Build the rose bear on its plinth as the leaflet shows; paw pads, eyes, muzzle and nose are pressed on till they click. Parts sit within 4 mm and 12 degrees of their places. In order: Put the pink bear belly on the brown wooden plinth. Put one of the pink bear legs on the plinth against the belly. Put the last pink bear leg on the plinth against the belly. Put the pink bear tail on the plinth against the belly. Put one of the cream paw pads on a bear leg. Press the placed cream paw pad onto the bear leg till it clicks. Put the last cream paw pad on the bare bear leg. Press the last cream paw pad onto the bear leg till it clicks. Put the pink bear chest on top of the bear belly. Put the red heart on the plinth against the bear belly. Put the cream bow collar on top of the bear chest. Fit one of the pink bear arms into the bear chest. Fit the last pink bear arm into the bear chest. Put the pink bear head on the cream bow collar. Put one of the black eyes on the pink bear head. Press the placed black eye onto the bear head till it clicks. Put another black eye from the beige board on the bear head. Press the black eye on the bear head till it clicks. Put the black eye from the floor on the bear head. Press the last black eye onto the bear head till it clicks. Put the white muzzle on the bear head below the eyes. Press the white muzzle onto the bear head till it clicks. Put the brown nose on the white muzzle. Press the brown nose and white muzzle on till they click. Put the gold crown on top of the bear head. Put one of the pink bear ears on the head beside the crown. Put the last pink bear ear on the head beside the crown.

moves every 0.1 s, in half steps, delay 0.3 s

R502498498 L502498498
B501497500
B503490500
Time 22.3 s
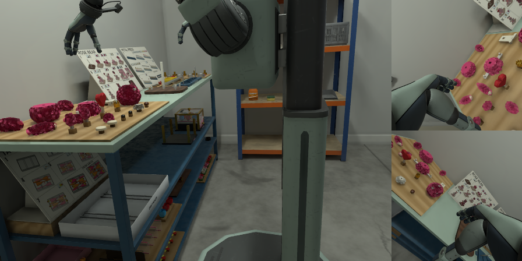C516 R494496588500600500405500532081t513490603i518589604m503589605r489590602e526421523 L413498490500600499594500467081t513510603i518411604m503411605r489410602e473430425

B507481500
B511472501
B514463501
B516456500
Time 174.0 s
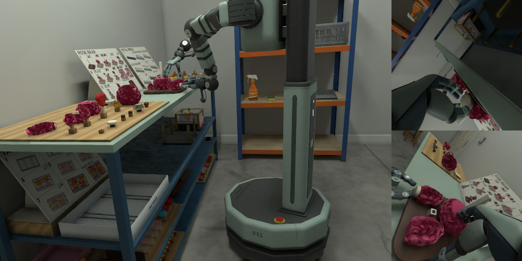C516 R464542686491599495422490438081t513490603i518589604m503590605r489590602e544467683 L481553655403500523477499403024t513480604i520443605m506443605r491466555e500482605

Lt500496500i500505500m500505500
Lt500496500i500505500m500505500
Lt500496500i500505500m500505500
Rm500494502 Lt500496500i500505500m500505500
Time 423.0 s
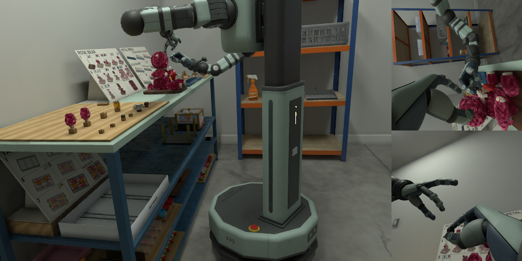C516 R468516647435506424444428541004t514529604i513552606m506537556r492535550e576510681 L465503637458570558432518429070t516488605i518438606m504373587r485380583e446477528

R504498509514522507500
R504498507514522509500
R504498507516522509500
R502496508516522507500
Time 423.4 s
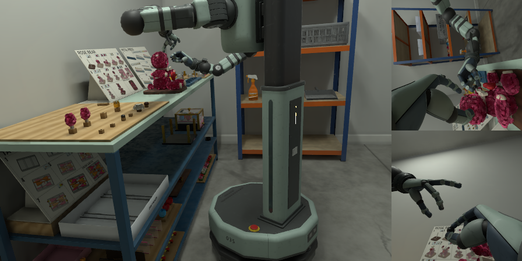C516 R468515650423510437456420541004t514529604i513552606m506537556r492535550e578511681 L464502637458570558432518429070t516488605i518438606m504373587r485380583e446476528

R502498508516522507500
R504498507514522507500
R502498508514522507500
R500498508516520509500t499505499i500494498
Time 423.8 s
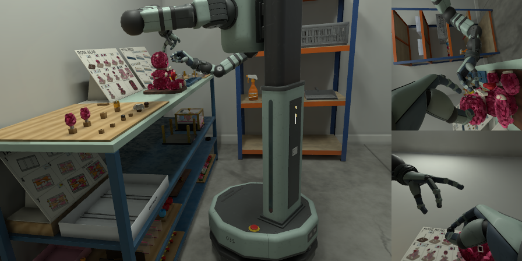C516 R468515653413512452467413537003t514529604i513552606m506537556r492535550e579512680 L464502637458570558432518429070t516488605i518438606m504373587r485380583e446476528

R498498511516522509500
R497496513516522507500
R495496515514522507500
R493498516514522509500
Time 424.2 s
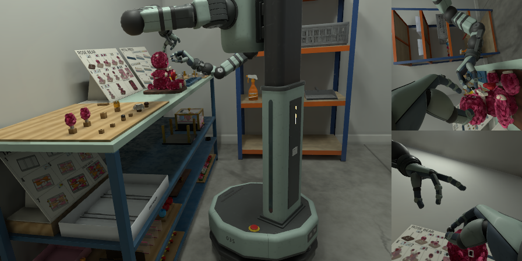C516 R468515655406511468478407531004t514529604i513552606m506537556r492535550e578514679 L464502637458570558432518429070t516488605i518438606m504373587r485380583e446476528

R493498516516522509500
R491496516516522507500
R491496516514522507500
R493498516514518507500
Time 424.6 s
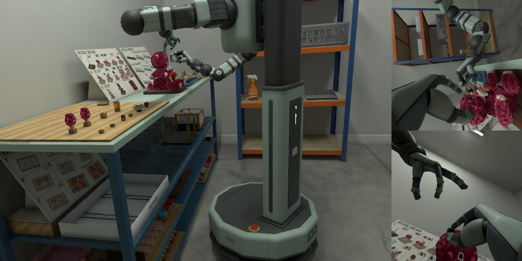C516 R466515659401508486489403523004t513528605i513551605m506537556r492535550e575516676 L464502637458570558432518429070t516488605i518438606m504373587r485380583e446476528

R495498513511516506500
R496498509507512505500e491512486
R497498507505508503500
R501498504504506501500
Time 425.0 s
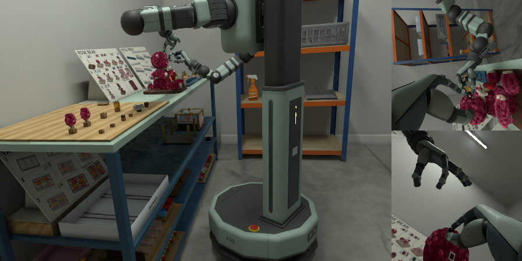C516 R464514664400503503497401513004t513528605i513551605m506537556r492535550e571518673 L464502637458570558432518429070t516488605i518438606m504373587r485380583e446476528

R502496502502504502500
hold
R502498500
hold
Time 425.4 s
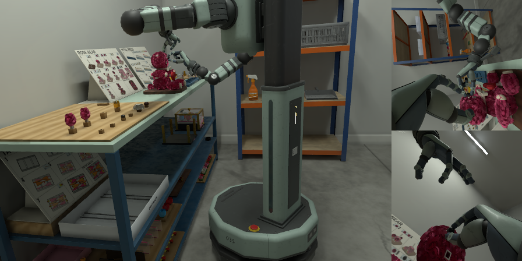C516 R463514666401501510500400508004t513528605i513551605m506537556r492535550e570520671 L464502637458570558432518429070t516488605i518438606m504373587r485380583e446476528

hold
R500498500t501507498
R500498502
R498498502502500502500
R498498502502498502500
R498498502500498502500
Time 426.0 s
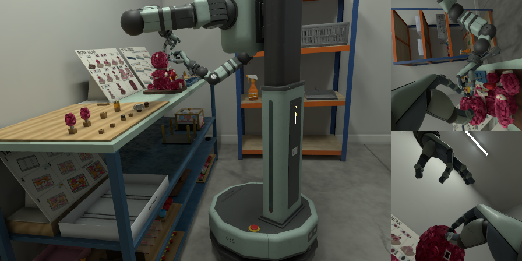C516 R462514666401500511501400508004t513528605i513551605m506537556r492535550e569520671 L464502637458570558432518429070t516488605i518438606m504373587r485380583e446476528

R497496503
R498498500500498502500
R500498500
hold
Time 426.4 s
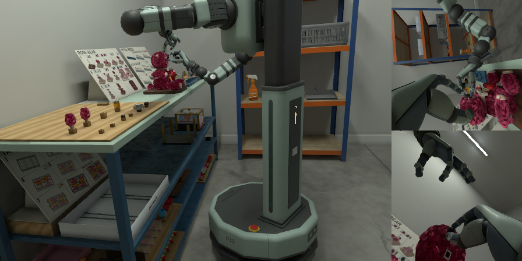C516 R462514667400499510502400507004t513528605i513552605m506537556r492535550e568520670 L464502637458570558432518429070t516488605i518438606m504373587r485380583e446476528

hold
hold
R502498500
hold
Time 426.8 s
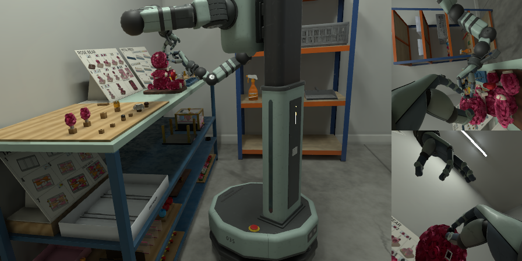C516 R461513667400498509502400507004t513528605i513552605m506537556r492535550e568520670 L464502637458570558432518429070t516488605i518438606m504373587r485380583e446476528

R500498500
hold
R500500500
R500500502
R500498500
R500496500
R500498500
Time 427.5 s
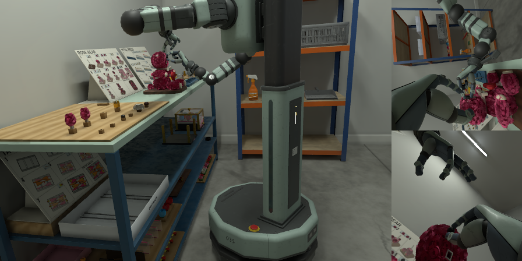C516 R460513667400498509502400507004t513528605i513552605m506537556r492535550e567520670 L464502637458570558432518429070t516488605i518438606m504373587r485380583e446476528

hold
R500498500
R500498500
R500498498
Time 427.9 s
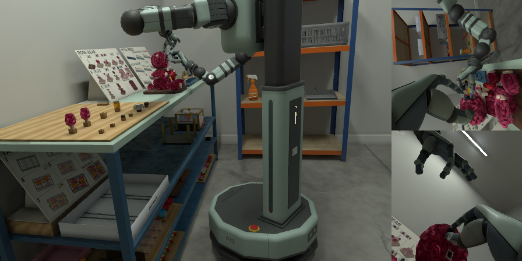C516 R460513667400498509502400507004t513528605i513552605m506537556r492535550e567520670 L464502637458570558432518429070t516488605i518438606m504373587r485380583e446476528

R500498498
R500498500
R500498500
hold
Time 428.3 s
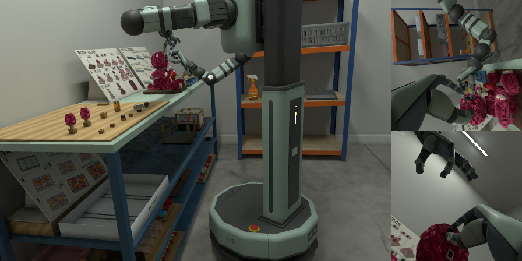C516 R459513667400498509502400507004t513528605i513552605m506537556r492535550e566520669 L464502637458570558432518429070t516488605i518438606m504373587r485380583e446476528

hold
Rt500504499i501496499
Rt500501500i500499500
R504498501t500499500i500501500
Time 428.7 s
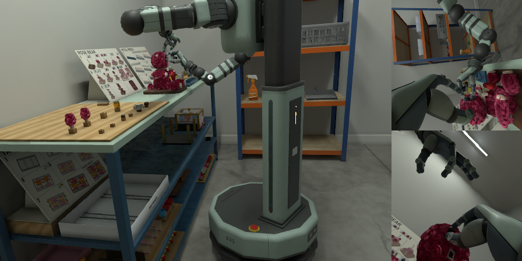C516 R459513667400498509502400507004t513528605i513552605m506537556r492535550e566520669 L464502637458570558432518429070t516488605i518438606m504373587r485380583e446476528

hold
Rt500499500i500501500
Rt500499500i500501500
hold
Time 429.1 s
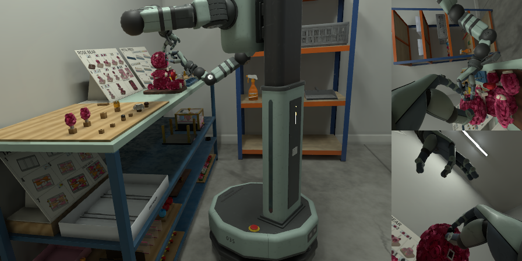C516 R459513668400498509502400507005t513527605i513553606m506537556r492535550e566520669 L464502637458570558432518429070t516488605i518438606m504373587r485380583e446476528

hold
R503498497t500499500m500500502r500500502
R505500497i500499500m500500504r500499504
R508500498m500500504r500499504
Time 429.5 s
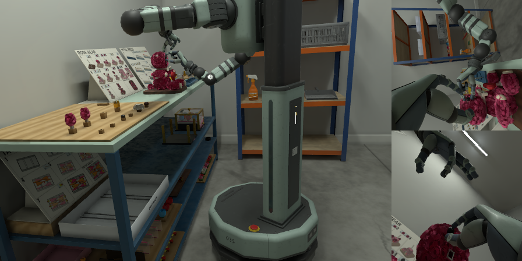C516 R459513668400498509502400507007t513526605i513554605m506537556r492535550e566520669 L464502637458570558432518429070t516488605i518438606m504373587r485380583e446476528

Rm500500504r500499503
R506498499m500500502r500500502
Rm500500502
hold
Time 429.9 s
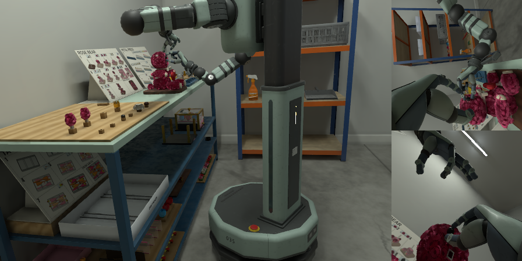C516 R459513667400498509502400507007t512525605i513554606m506537559r492534553e566520669 L464502637458570558432518429070t516488605i518438606m504373587r485380583e446476528

hold
Rr500500501
Rt500505500i500496500
Rt500506500i500495500
Rt500506500i500498500
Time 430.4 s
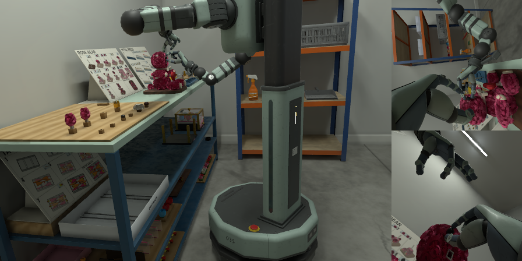C516 R460513667400498509502400507007t512525605i513553605m506537562r492534555e567520670 L464502637458570558432518429070t516488605i518438606m504373587r485380583e446476528

Rt500502499i500497499
Rt500506498i501492498r500500499
Rt501507497i502491497m500500498r500500497
Rm500500497
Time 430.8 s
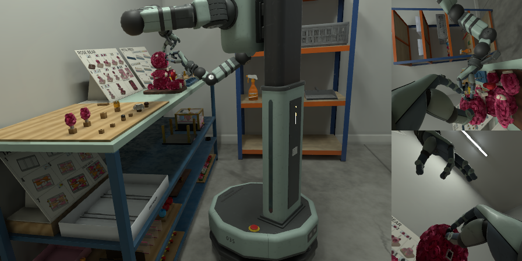C516 R460513667400498509502400507003t512529605i513551606m506537562r492534556e567520670 L464502637458570558432518429070t516488605i518438606m504373587r485380583e446476528

Rt501505499
Rt500504499i500495499m500500497r500500498
Rr500500498
Rm500500497r500500498
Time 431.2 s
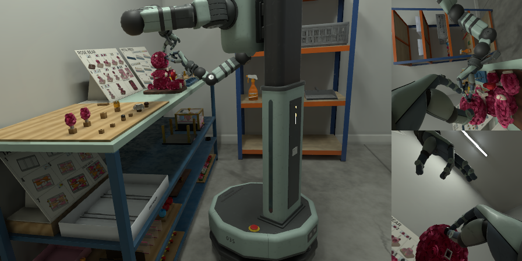C516 R460513667400498509502400507000t513534603i514546604m506537560r492534553e567520670 L464502637458570558432518429070t516488605i518438606m504373587r485380583e446476528

R504498499i501495498r500500498
R506500499t501504499m500500497r500500498
R510498500t500499502i500502501m499500506r500500505
R518494500t500501501i499503501
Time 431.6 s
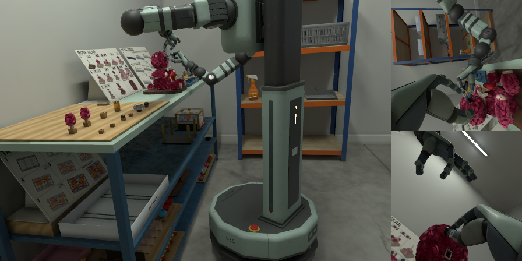C516 R460513667400498509502400507000t513535603i514545605m506537557r492534551e567520670 L464502637458570558432518429070t516488605i518438606m504373587r485380583e446476528

R527488500t500502501
R529486504t500503499i500496499m500500502
R530484506t501507497i502491497m500500499r500500498
R526484505t501510496i502487496m500500497
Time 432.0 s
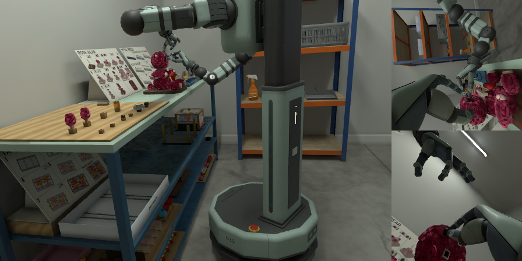C516 R462513667400498509502400507000t513535604i514547605m505536560r492534554e569520671 L464502637458570558432518429070t516488605i518438606m504373587r485380583e446476528

R521488504t501510496
R517490502m500500497r500500498
R511492502m500500497r500500498
Rr500500498
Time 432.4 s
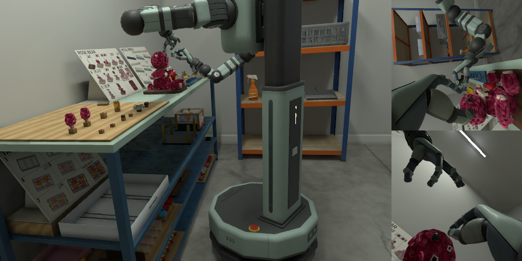C516 R468510668400498509502400507000t513537604i514545605m505537561r492534554e574517675 L464502637458570558432518429070t516488605i518438606m504373587r485380583e446476528

Rm501500497r500500498
Rr500500498
Rm500500498r500500498
Rt501508497i501492497m500500499
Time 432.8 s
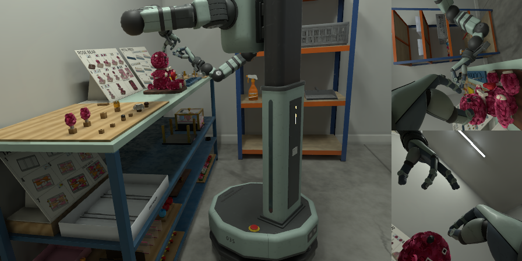C516 R470509669400498509502400507000t512537604i514544605m505537557r492534551e576516676 L464502637458570558432518429070t516488605i518438606m504373587r485380583e446476528

Rt501497501i500505501m499498509r500498503
Rt500481503i500524503m499507532r499497520
Rt498463502i503539501m498529547r498519547
Rt500459499i503533499m499550540r497549549
Rt501470497i502522497r498559532
Rt501483496i502512497
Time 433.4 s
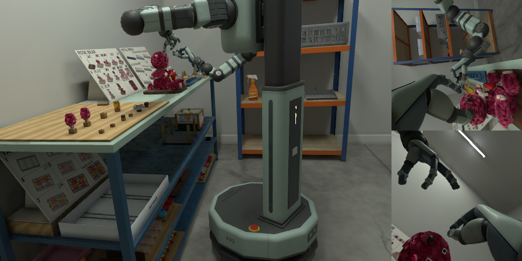C516 R470509669400498509502400507000t513533605i513550607m505534566r492531555e576516676 L464502637458570558432518429070t516488605i518438606m504373587r485380583e446476528

Rm500513500r500515499
Rm500507499r500506498
Rr500503499
hold
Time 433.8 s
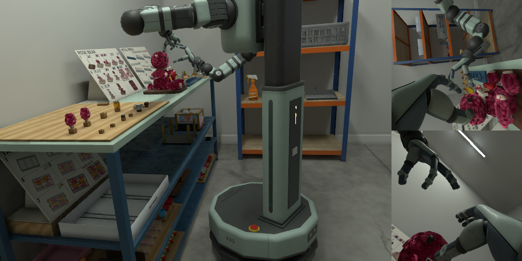C516 R470509669400498509502400507078t513493604i516585605m504582606r489584604e576516676 L464502637458570558432518429070t516488605i518438606m504373587r485380583e446476528

hold
Lt497506500i496489500m499538518r502538518
Lt497510500i496486500m500577506r505575504
Lt498512499i496484499m501584472r506580469
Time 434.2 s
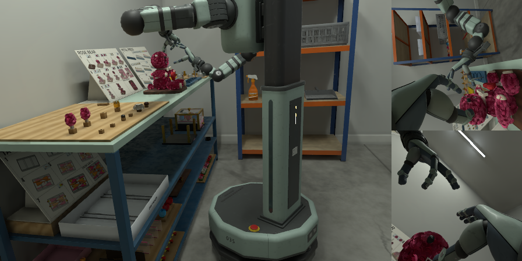C516 R470509669400498509502400507081t512490603i517589604m504589605r489590602e576516676 L464502637458570558432518429070t516488605i518438606m504373587r485380583e446476528

Lt499511500i498489500m502555459r504551458
Lt500511499i499489499
Lt500511499i500491498
Li500493498m500500497r500500495
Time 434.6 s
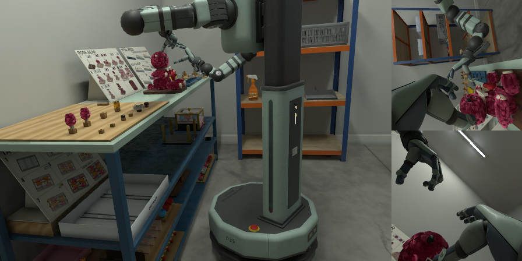C516 R470509669400498509502400507081t512490603i517589604m504589605r489590602e576516676 L464502637458570558432518429045t513498605i514423606m504456583r491462576e446476528

hold
Lm500500499
hold
hold
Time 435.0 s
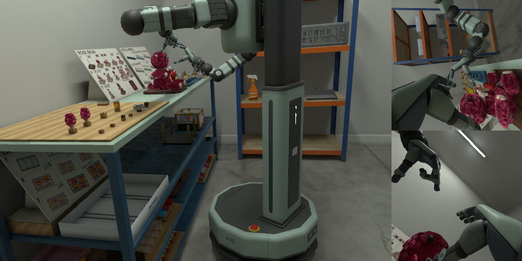C516 R470509669400498509502400507081t512490603i517589604m504589605r489590602e576516676 L464502637458570558432518429060t513510604i513412604m505463563r492466557e446476528

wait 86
R504498501502500498500 Lt500494501i500502501
R505496503503498493500 Lt500491501i500505501
R503492505504498489500
R504490507505496487500 Lt499494500i499504501
R505488511506494482500e528466527 Lt499495500i499505500
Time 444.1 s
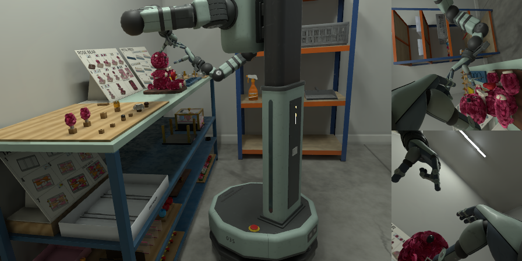C516 R470509669400500509501400506081t512490603i517589604m504589605r489590602e576516677 L464502637458570558432518429057t513507604i513412604m505463562r491466555e446476528

R505486513509492477500 Lt500495500i500507500
R507484515510492473500 Lt500495500i500505500
R506482517510492473500 Lt500495500i500505500
R506482517510492473500 Lt500495500i500506500
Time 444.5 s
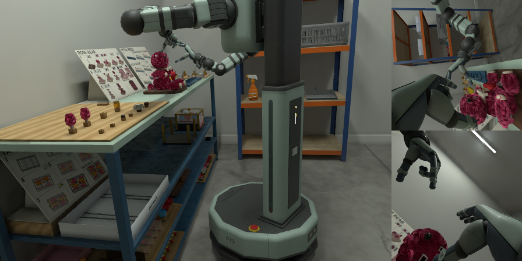C516 R470507671401512505488401501081t512490603i517589604m504589605r489590602e581510682 L464502637458570558432518429045t512499604i512419605m505463562r491466555e446476528

R506484517512492471500 Lt500496500
R506484517512492473500 Lt500496500i500505500
R504484518510492473500 Li500506500
R504484518510492471500 L504500499500500502500t500497500
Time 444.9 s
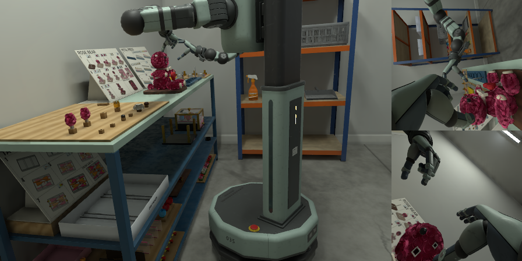C516 R471505675405532501468406492081t512490603i517589604m504589605r489590602e588497689 L464502637458570558432518429036t513493604i513426605m505463562r491466555e446476528

R504484518510492473500 L504502501501498504500t500497500i500505500
R503482516510492473500 L505504503504494507500t500496500i500505500
R501482514512492473500 L505504505505492511500t500496500i500505500
R497484515512492471500e492458502 L508506508505490515500t500496500i500505500
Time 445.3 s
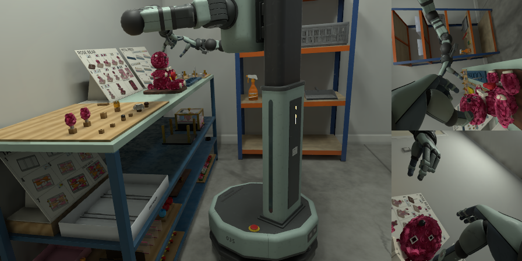C516 R472502679414551500450416481081t512490603i517589604m504589605r489590602e593484693 L464502637457570558432518429029t512490604i513432605m505463562r491466555e446476528

R493486514510492471500 L511510512506488517500t500496500i500505500
R482490512510492473500 L513512513506486519500t500496500i500505500
R472496510510492473500 L513512512507484521500t500496500i500505500
R465498510512494473500 L511510512507484521500t500496500i500505500
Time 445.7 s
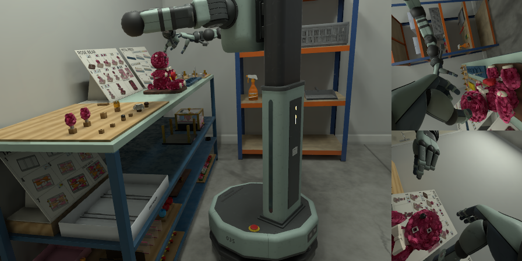C516 R472500683427568500435430471081t512490603i517589604m504589605r489590602e593474693 L465503639447563557436514425022t513485604i513438605m505464562r491466555e446477531

R461498507512494473500 L511510512507486521500t500496500i500505500
R458498505510492471500 L509510512507486521500t500496500i500505500
R459498507510492473500 L509510514507486521500t500496500i500505500
R462498506511494477500 L509510514506488517500t500495500i500505500
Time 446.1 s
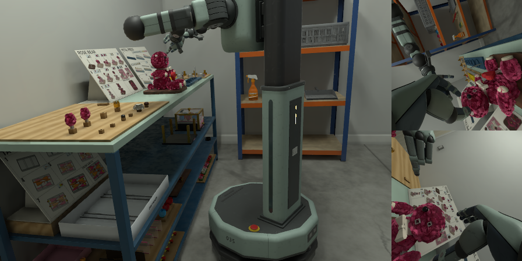C516 R466500686442582503424448461081t512490603i517589604m504589605r489590602e584464693 L467506643432551552443508418015t513481604i513444605m505464562r491466555e445481539

R470498503510496479500 L511506514505490515500t500495500i501505500e504514526
R474498502508496482500 L511506512505492513500t500495500i501505500e499480535
R478498503507496486500 L514504515504494509500t500495500i501505500e496434554
R482500504505496487500 L505504513502494510500t500495500i500505500e499394568
